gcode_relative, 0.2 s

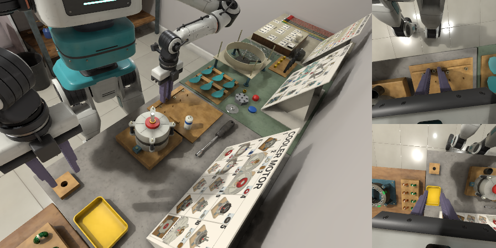R 521 -287 200, 0 0 -100, -13 99 0, 39. L 295 157 21, -1 0 -100, -20 98 0, 22. Base. Camera 815 -254 654, -43 48 -76, 62 77 13

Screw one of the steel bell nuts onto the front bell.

T2 G91 G1 X0.0 Y0.0 Z0.0 A0.0 B0.0 C0.0 S0.4
